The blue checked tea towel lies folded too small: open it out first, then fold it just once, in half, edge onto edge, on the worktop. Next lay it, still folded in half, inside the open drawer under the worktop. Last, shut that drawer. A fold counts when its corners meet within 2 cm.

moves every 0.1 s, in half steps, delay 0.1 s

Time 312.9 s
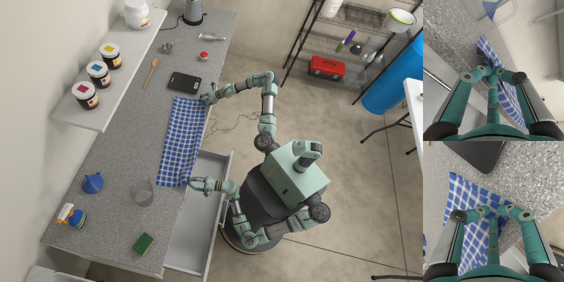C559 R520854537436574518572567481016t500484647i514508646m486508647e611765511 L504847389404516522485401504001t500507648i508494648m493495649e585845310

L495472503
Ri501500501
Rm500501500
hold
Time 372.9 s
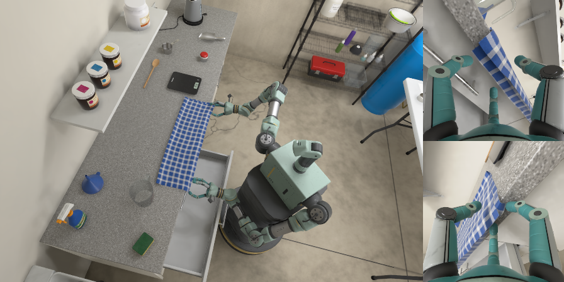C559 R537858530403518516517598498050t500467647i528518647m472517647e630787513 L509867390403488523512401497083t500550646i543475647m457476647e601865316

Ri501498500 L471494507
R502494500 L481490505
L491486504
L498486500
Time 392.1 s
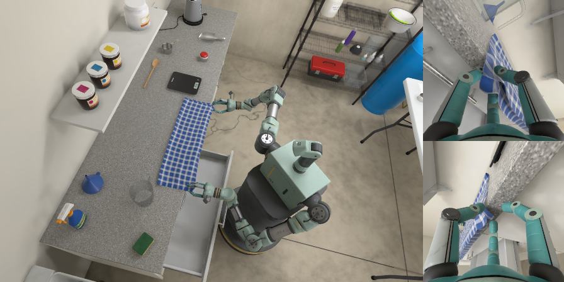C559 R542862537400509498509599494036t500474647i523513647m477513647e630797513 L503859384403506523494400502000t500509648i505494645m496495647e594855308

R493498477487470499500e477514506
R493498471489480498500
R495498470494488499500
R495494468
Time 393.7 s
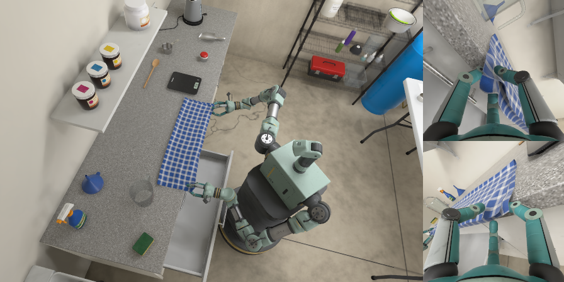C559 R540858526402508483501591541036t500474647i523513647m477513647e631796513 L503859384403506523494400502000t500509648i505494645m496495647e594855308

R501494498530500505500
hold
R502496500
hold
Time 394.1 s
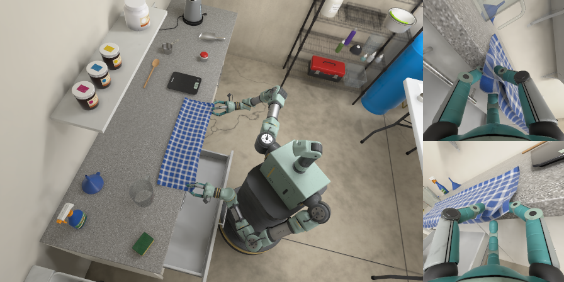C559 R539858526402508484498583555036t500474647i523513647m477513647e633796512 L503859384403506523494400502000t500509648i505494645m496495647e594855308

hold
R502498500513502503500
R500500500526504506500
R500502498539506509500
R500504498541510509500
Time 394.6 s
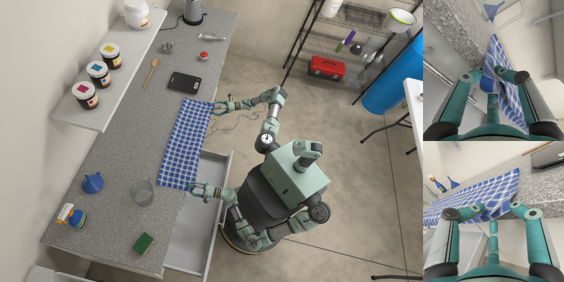C559 R539858526401508486498580560036t500474647i523513647m477513647e634797512 L503859384403506523494400502000t500509648i505494645m496495647e594855308

R497502497532518507500
R497500497519528504500e522510491
R492496494509536502500e511500495
R492496494502540500500e502494500
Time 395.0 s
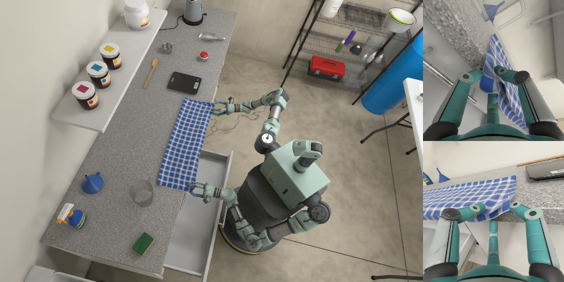C559 R538859526400505499502566575036t500474647i523513647m477513647e638800510 L503859384403506523494400502000t500509648i505494645m496495647e594855308

R492498494496540499500e498500500
R494496493487536499500e497500503
R497492495476524502500e489488505
R499492496466514504500e481482508
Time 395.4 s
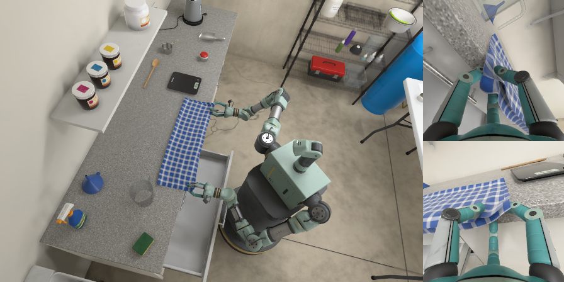C559 R537858526402506518517567572036t500474647i523513647m477513647e638799510 L503859384403506523494400502000t500509648i505494645m496495647e594855308

R501486498461504507500e476470510
R502488500459502508500e474468510
R502488500459500508500e471470509 Le499500502
R502488500461500507500e475470508
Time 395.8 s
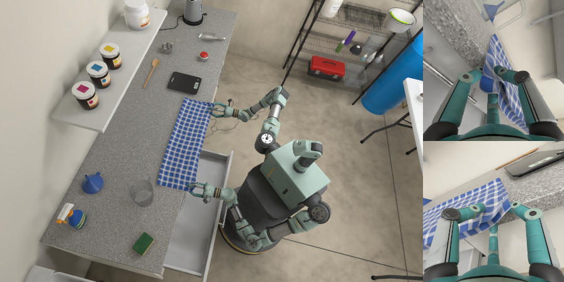C559 R537857526403507523519581555036t500474647i523513647m477513647e635795512 L503859384403506523494400502000t500509648i505494645m496495647e594855308

R502492500470500505500e482482504
Re490492502
hold
hold
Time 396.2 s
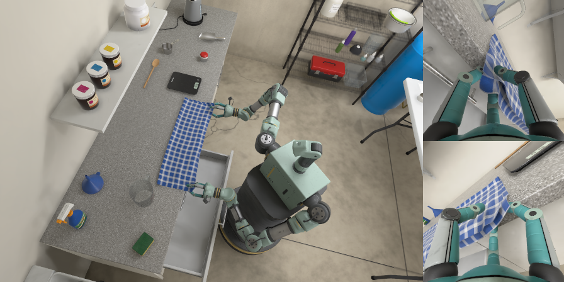C559 R537856526403509521517591539036t500474647i523513647m477513647e632791513 L503859384403506523494400502000t500510648i505494645m496495647e594856308

hold
hold
R503496503496500501500t500502500i497498499m502499500e492500502
R503496505490500502500t500505500i494497499m504497500e486492503
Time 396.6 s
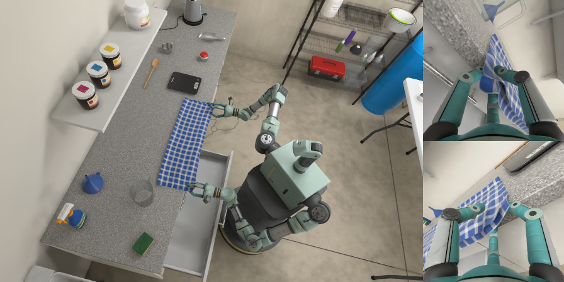C559 R537856526403508521516591539036t500474647i523513647m477513647e632791513 L503859384403506523494400502000t500509648i505494645m496495647e594855308

R504496509488500503500e482492504
R504496507490500502500t500505500i496498500m504497500e479492505
R502496508490500502500t500505500i496498500m504498500
R501498506492500502500t500505500i496498500m504498500
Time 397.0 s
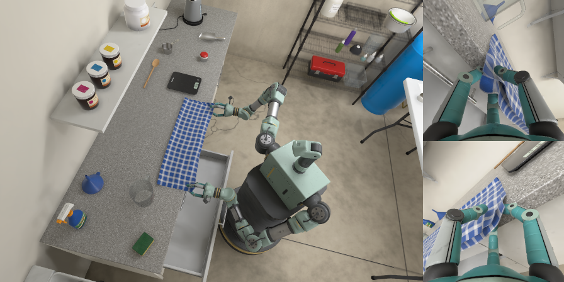C559 R537856527403508521515593533025t500480647i517510646m482510647e630790513 L503859384403506523494400502000t500509648i505494645m496495647e594856308

R504498507492500502500t500505500i496498500m505498500
R503498505492500502500t500505500i496498500m505498500
R503498505492500502500t500505500i496498500m505497500
R503498505492500502500t500505500i496498500m505497500
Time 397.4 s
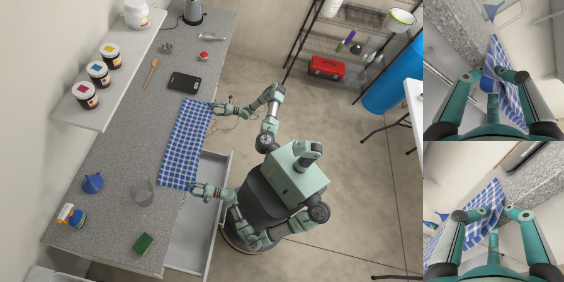C559 R537856528402509520514595529013t500487647i513508646m487508647e629789513 L503859384403506523494400502000t500509648i505494645m496495647e594856308

Rt500505500i496498500m505497500
Rt500505500i496497500m505497500
Rt500505500i496497500m505497500
Rt500506499i495497499m506496499
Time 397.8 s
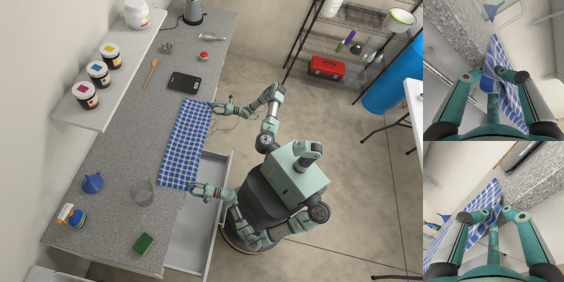C559 R538856529402509520514596526004t500491648i509506647m491506648e630790513 L503859384403506523494400502000t500509648i505494645m496495647e594856308

Rt500503499i494496499m507495498
Ri493496499m503497498
hold
Rt500509495i491495494m511493494
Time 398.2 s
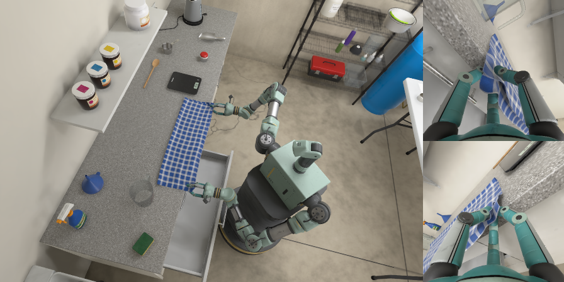C559 R538856529402509520514596526003t500490649i507505649m491505649e630790513 L503859384403506523494400502000t500509648i505494645m496495647e594856308

Rt500520488i478487483m524486483
Rt500529480i468481470m534480470
Rt500532478i465479466m537478465
Rm536478466
hold
Rt500529481i468480470m534479470
R504492499496498501500t500523486i474484479m528483479 L504492499
R505484497488496503500t500517491i481488486m521487486 L508480498
R509474496482496502500i482488487m520487487 L511468495500498498500
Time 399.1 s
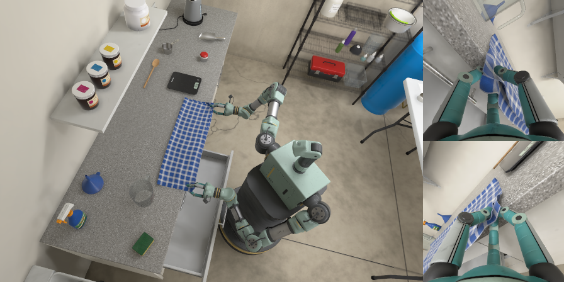C559 R537856529402508519513596525001t500492648i506505648m493505648e629790513 L503859384403507523494400502000t500509648i505494645m496495647e594856308

R515468492480494503500i481488486m521487486e499464496 L513460495
R520464491478494503500t500518490i480487485m522486485e489454496 L518452496500498498500
R524458490476492504500t500519489m523486484e485444495 L521448495
R524454490474492504500i479487484m523485483e482442494 L525446494500500498500
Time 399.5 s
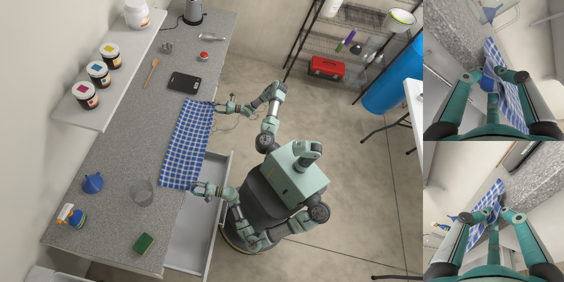C559 R539851528402509515511598514001t500491648i506505648m493506648e630784512 L505853383403508523493400502000t500509648i505494645m496494647e593854307

R527452492474492504500t500520489i478486484m524485483e484442493 L525444494500500498500
R523462493478494503500t500520488i477486482m524484482e486458495 L521456493
R515476494t500521488m525484482e491474496 L514472497
Ri476485481m526484480
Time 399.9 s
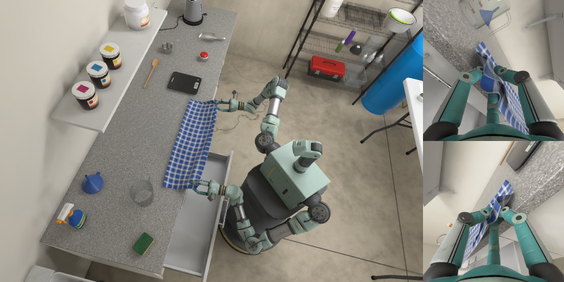C559 R543844526401509510509600501001t500492648i506505648m493506648e627774511 L509845383403509523491400502000t500509648i505494645m496494647e592851305

Rt500522487m526483480
Ri475484480
Rt500523486i474484479m527483479
Rm528482478
Ri474483478
Rt500524485i473483478m528482477
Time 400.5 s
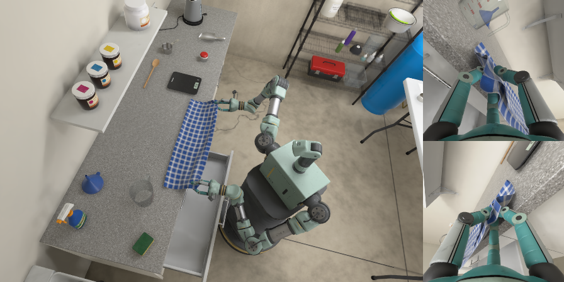C559 R543844526401509509509600499001t500492648i506505648m493506648e627773511 L509844383403509522491400502000t500509648i505494645m496494647e592852305

R506492499500498502500i472483477m529482476 L505492497
R515476494500492502500t500525484i472483476m530481475e489476496 L515474492499500496500
R526456490500488502500t500526484i471482475e479452491 L525454486499498494500
R535440483500484502500t500526483i471482474m531481474e470432486 L533436482498496492500
R537432475500480502500i470482474m531480473e475432481 L537432475498496492500
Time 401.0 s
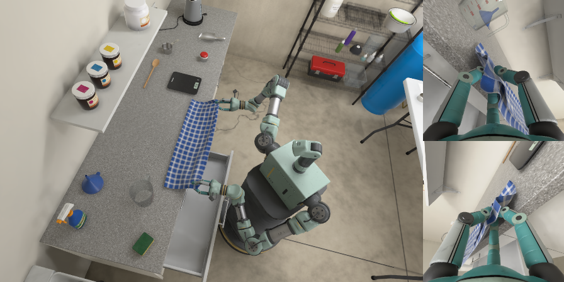C559 R545841525401509506509600500001t500492648i506505648m493506648e626770510 L511841382403511522490401502000t500509648i505494645m496494647e592851304

R537434467500478502500t500527482i470481473m532480472e473434480 L537432467498494492500
R537440456499474502500t500528481i469481471m533479470e465444482 L540440453500494492500
R538452436499470502500t500530478i466479467m536478466e464456486 L540450435498492492500
R537466419499466504500e475468489 L538464417498490492500
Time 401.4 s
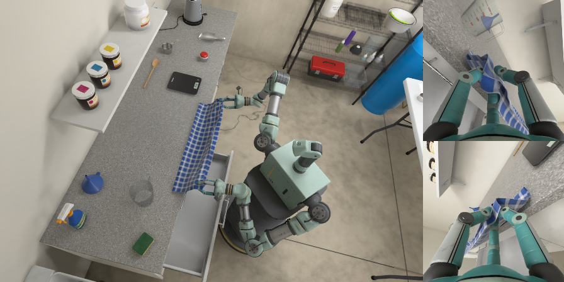C559 R551831520400508495508600501001t500492648i506505648m493506648e621758507 L517831377403515519485401503000t500509648i505494645m496494647e591848302

R533480404499464504500 L533478404499490494500
R530492399499464504500 L531492396499490496500
R527500395499464502500 L528500393500490498500
R525504396500464502500 L526502393500488498500
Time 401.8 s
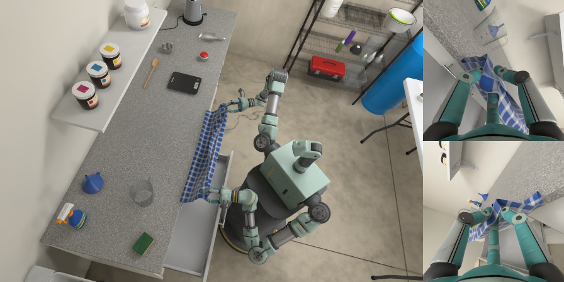C559 R556827505403507475506600502000t500492647i506505647m493506648e618754505 L522827362403519514481402503000t500509648i505494645m496494647e595847293

R522506394500464500500 L524504394500488498500
R520506395500464500500 L524504394501488498500
R518506395500464500500e443506509 L522504392500488498500
R516506395500464500500 L519504391500488498500
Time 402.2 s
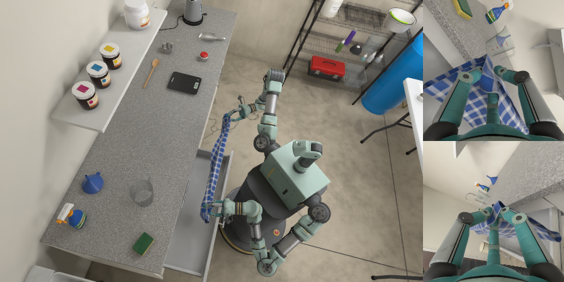C559 R560828487410506457506600503000t500492647i506505647m493506648e613754506 L526828344402521508479402502000t500509648i505494645m496494647e605846280

R512506394500462500500 L516504392499488496500
R508506393500462500500t500530479 L512506392501486496500
R506508394502460500500 L510506393501486496500
R506508394502462500500 L508508393501486496500
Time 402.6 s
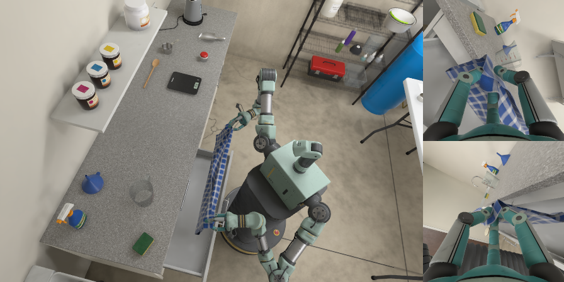C559 R562829469421506439505600504000t500492647i506505647m493506648e602756508 L528829326403523501477403500000t500509648i505494645m496494647e616843267

R505508398501464498500 L509506397499486496500
R505506406501466498500 L508506404499488496500
R504504419501470498500 L507504416500490498500
R504504431502474500500 L505504427500490498500
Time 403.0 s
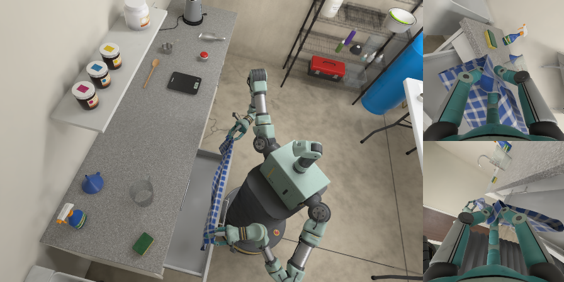C559 R562831451436508424505600506000t500492647i505505647m493506648e590758508 L529831308403525494475403498000t500509648i505494645m496494647e626838259

R503504442502478500500 L507502441500492498500
R504502454502482500500 L505500454500494498500
R504500472 L505500470
hold
